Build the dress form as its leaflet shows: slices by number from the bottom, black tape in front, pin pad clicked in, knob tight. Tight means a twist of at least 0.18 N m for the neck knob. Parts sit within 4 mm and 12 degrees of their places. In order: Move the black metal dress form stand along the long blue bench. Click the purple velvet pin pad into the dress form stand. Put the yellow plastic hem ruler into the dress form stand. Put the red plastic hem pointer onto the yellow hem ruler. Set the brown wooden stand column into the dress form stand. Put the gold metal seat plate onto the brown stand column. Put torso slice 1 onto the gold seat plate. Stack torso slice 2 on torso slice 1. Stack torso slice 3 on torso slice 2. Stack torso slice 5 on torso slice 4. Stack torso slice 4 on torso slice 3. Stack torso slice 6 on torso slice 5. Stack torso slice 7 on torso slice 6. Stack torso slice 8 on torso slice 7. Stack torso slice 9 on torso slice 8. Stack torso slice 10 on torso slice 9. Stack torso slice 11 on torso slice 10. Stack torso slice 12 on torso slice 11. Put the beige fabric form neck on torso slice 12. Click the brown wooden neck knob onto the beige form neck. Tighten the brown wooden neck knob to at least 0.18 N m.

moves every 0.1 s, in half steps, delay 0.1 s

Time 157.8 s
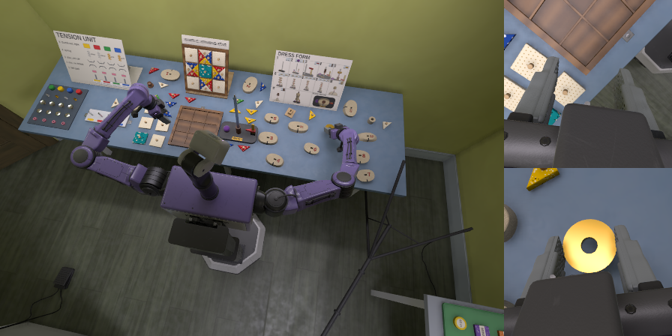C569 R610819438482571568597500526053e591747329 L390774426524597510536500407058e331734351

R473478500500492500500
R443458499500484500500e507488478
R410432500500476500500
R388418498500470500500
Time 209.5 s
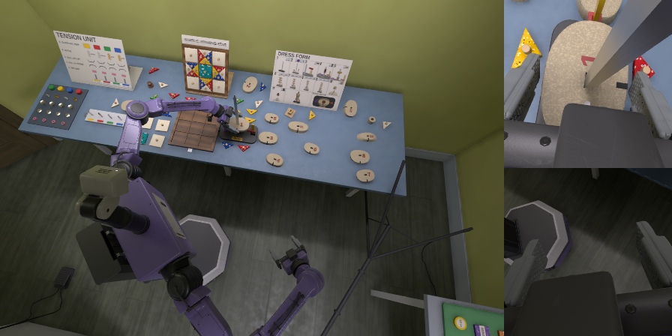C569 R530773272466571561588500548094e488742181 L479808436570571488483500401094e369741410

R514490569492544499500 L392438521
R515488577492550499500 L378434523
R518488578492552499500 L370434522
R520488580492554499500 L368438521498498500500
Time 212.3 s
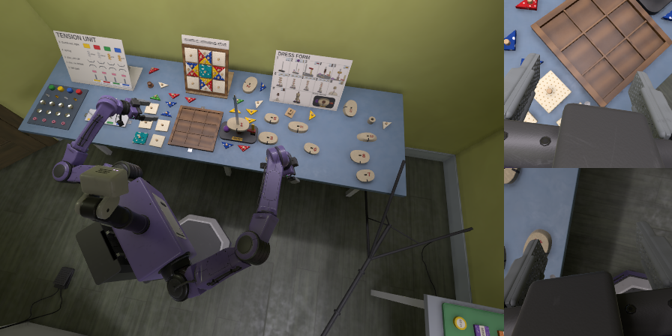C569 R545763350542590509520500402094e500710264 L372772434561571536551500414094e298756344

hold
R501498506
hold
hold
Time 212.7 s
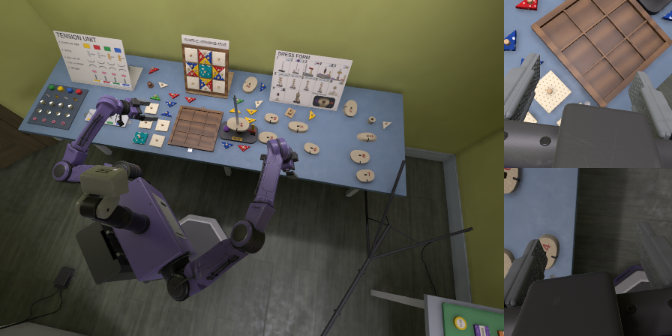C569 R545763354542591503508500400094e496712273 L372772434561571536551500414094e298756344

hold
hold
B505500500
B513500501
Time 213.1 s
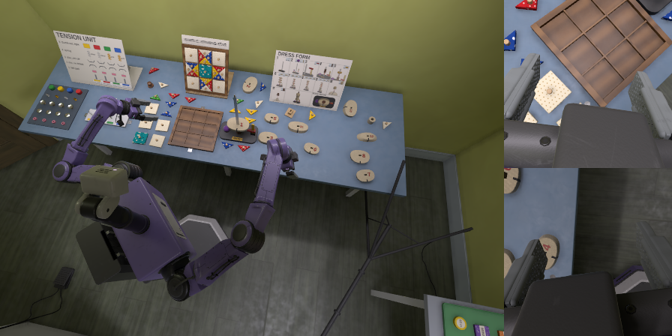C569 R545763355542591503508500400094e496712273 L372772434561571536551500414094e298756344

B524500501
B534500503
B544500503
B552500504
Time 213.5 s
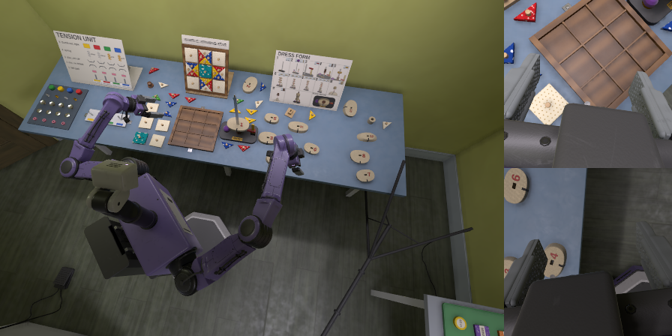C569 R553762360542591504508500400094e503712277 L380772440561570536551500414094e305756349

B559500504
B564501504
B569501504
B573500502
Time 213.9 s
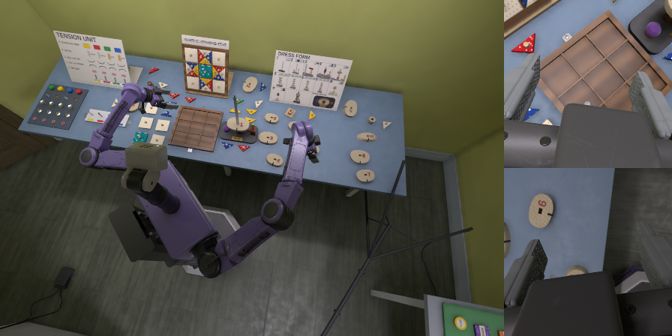C569 R572762376542591504509500400094e521712292 L398772454561571537552500414094e323756361

B575500500
B575500502
B573500504
B571500503
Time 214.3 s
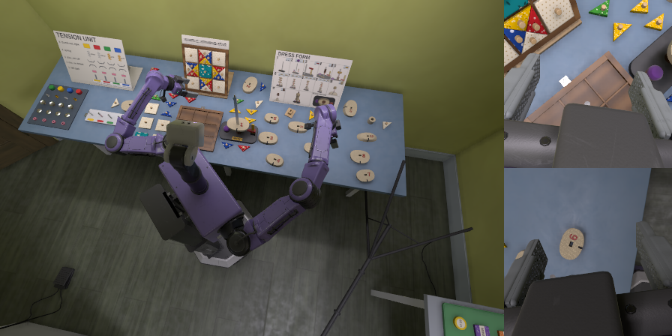C569 R596763395542591504510500400094e545712310 L422772471560571537552500415094e346756378

B566500503
B561500503
B554500502
B546500501
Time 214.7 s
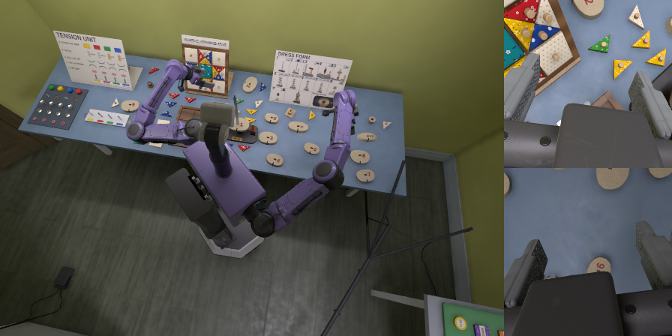C569 R617763411542591504511500401094e567712326 L442773487560571537553500415094e368756393

B537500501
B527500501
B517500501
hold
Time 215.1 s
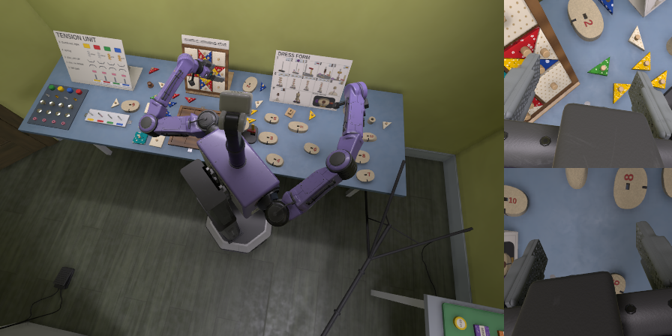C569 R628763420542591504511500401094e579712336 L452773495560571537553500415094e380756402

B502500504
B500500513
B500500524
R501502504 B499500535
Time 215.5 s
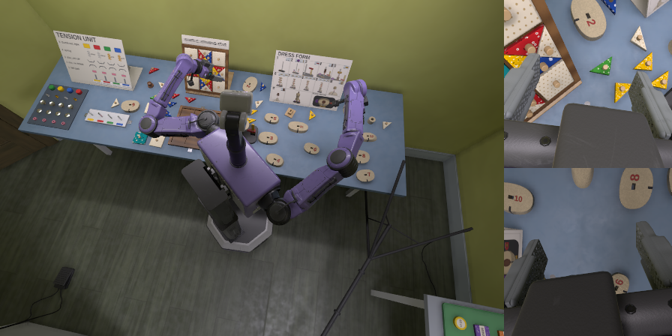C569 R626762424542591506513500401094e581712339 L449772494559571539555500416094e381756402

R498500504 L498500502 B500500544
B500500553
R496498502 L496498498 B500500561
L498500498 B500500568
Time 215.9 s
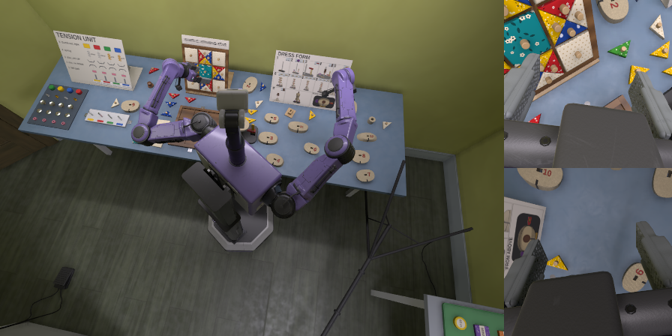C569 R614763443541591511526500403094e580712351 L429772490554571546565500424094e374756391

L498500498 B500500575
B500500580
L498500500 B500500584
R498498500 B500500586
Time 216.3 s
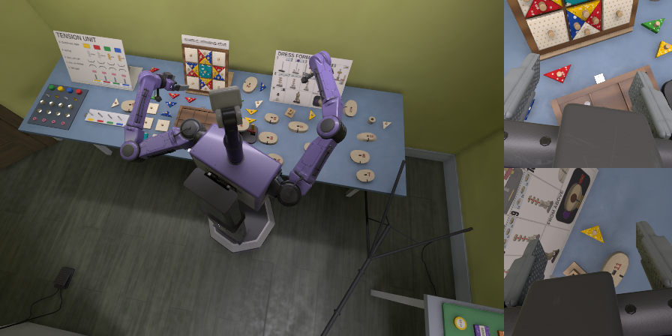C569 R588763470538591519546500411094e575712372 L398772477543571556580500440094e365756369

B500500588
B500500588
B500500587
B500500585
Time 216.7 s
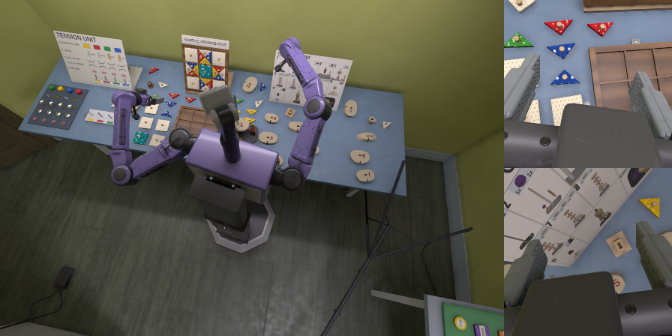C569 R558763491533591527564500423094e563712395 L370772457530571564591500458094e361756341

B500500582
B501500577
B500500571
R503500500 B500500564
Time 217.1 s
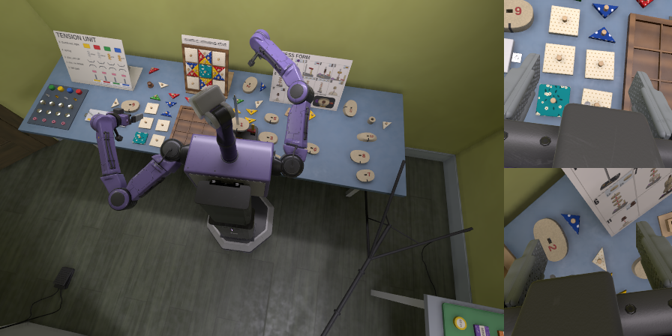C569 R516762507525591534581500441094e548712414 L344772426513571570598500482094e364756315

B500500557
B501500548
R503500500 B500500539
R504502502 L503500503 B500500529
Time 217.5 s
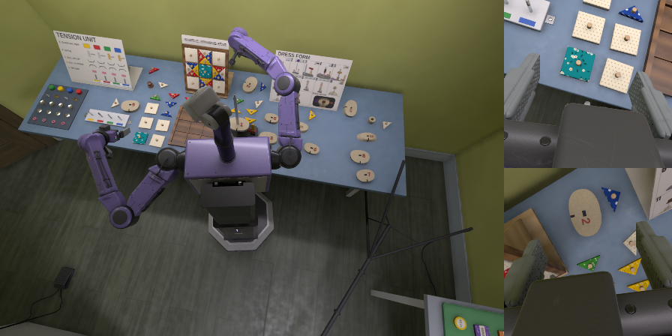C569 R490762511520591538589500454094e535712425 L332772405502571571600500497094e369756297

B500500519
R504500499
R506500501 L504500505
hold
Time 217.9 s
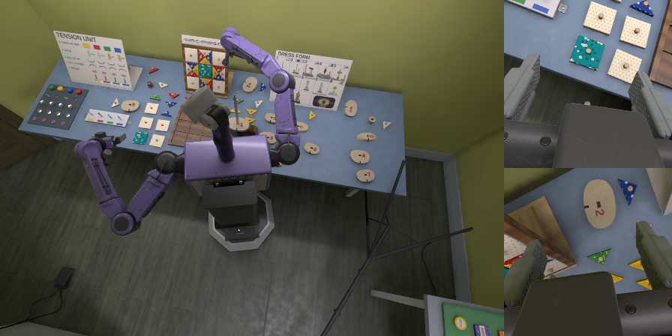C569 R483763511518591538591500459094e530712428 L329772399499571571600500502094e372756291

hold
L500500500
hold
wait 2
R503528500
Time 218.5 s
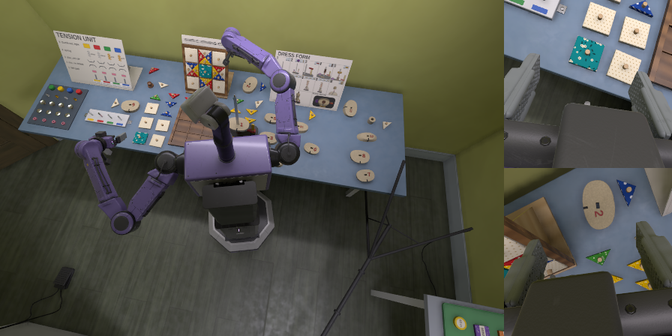C569 R483763511518591538591500458094e530712428 L329772399499571571600500502094e371756291

R504558499
R507592499
R508612501500502500500e513538516
R508626501e510546518
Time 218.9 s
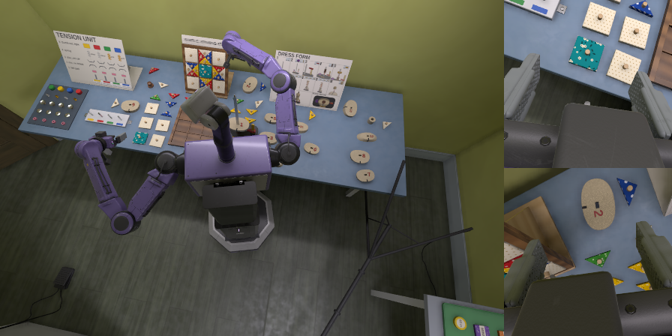C569 R484767511518591538591500458094e531713429 L329772399499571571600500502094e371756291

R508630501e507550518
R508632501e504554517
R507632499e498556517
R507632499500502500500e493558513
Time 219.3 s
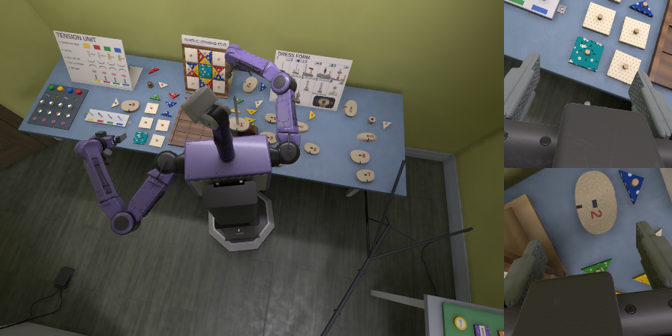C569 R485788512518591538590500457094e532721432 L329772399499571571600500502094e371756291

R507628499e490562513
R508616501
R507598499
R506566501
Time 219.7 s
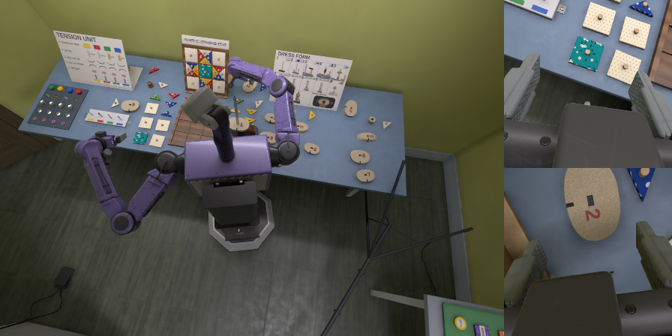C569 R486808512519591538590499457094e531730434 L329772399499571571600500502094e371756291

hold
hold
hold
hold
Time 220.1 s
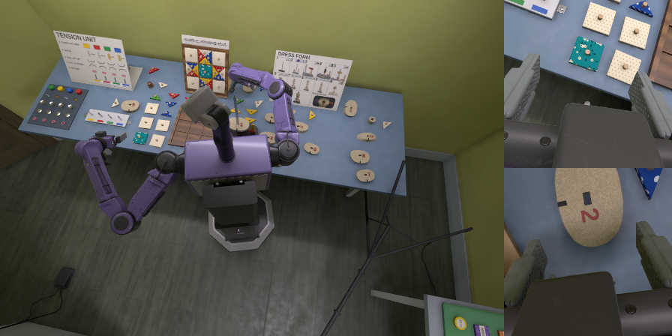C569 R487816512519591538590500457094e530734434 L329772399499571571600500502094e371756291

R510508515512500496500
R520516530522498490500
R531526547536498484500
R537532555540498480500
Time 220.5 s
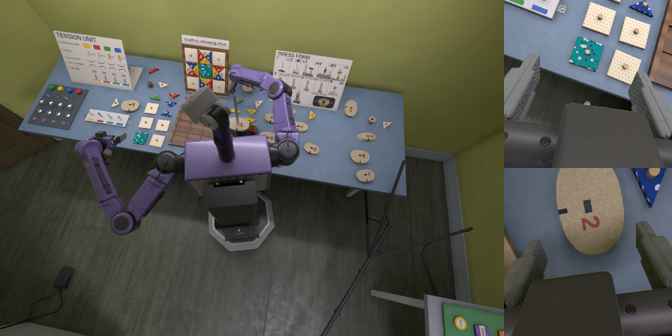C569 R489818514521588543590500457094e529734434 L329772399499571571600500502094e371756291

R536536553540498480500
R532540546537498482500e476538499
R520546530527498489500
R512550518516498492500
